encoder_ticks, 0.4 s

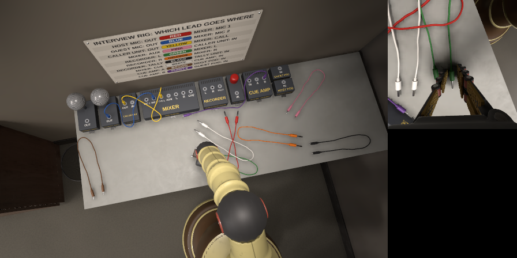R joints -24 20 25 112 6 21 -60, 457 202 21, 1 4 -100, -98 20 0, 26. Torso joints 196. Base. Camera 327 219 1294, 21 3 -98, 11 -99 -1
1776,2278,2331,3327,2117,2289,1362,26,196,0,0,2048

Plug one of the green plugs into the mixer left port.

1776,2279,2333,3327,2119,2282,1359,0,196,0,0,2048
